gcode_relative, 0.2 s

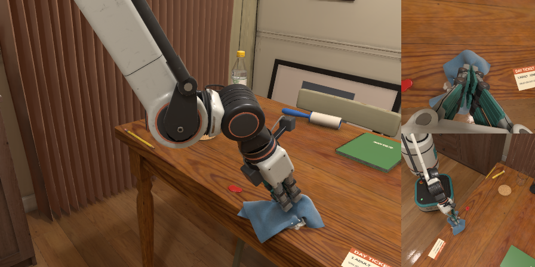R 236 -745 803, 29 -48 -83, -85 -52 0, 2. Camera -335 -590 1197, 91 5 -41, 6 -100 3

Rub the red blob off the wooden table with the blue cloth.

G91 G1 X15.1 Y-31.7 Z10.3 A0.0 B0.0 C0.0 S0.0
